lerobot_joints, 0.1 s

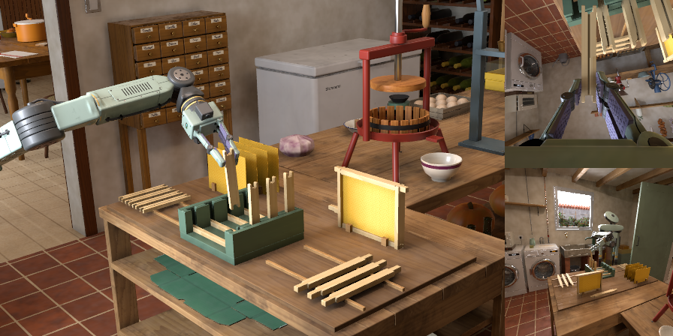R joints 55 115 -89 84 -121 96 -80, 853 -283 1080, 34 -75 -56, 94 31 14, 23. Torso joints 616. Base. Camera 645 -1891 1583, 16 94 -31, 98 -18 -5
{"j1.pos": 54.9, "j2.pos": 114.5, "j3.pos": -89.2, "j4.pos": 83.7, "j5.pos": -121.4, "j6.pos": 96.4, "j7.pos": -79.7, "grip.pos": 19, "t1.pos": 615.8, "forward.pos": 0.0, "left.pos": 0.0, "turn_left.pos": 0.0}

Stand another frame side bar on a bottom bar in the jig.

{"j1.pos": 57.9, "j2.pos": 112.6, "j3.pos": -89.3, "j4.pos": 88.4, "j5.pos": -129.1, "j6.pos": 94.2, "j7.pos": -85.6, "grip.pos": 0, "t1.pos": 616.6, "forward.pos": 0.1, "left.pos": -0.2, "turn_left.pos": 0.0}
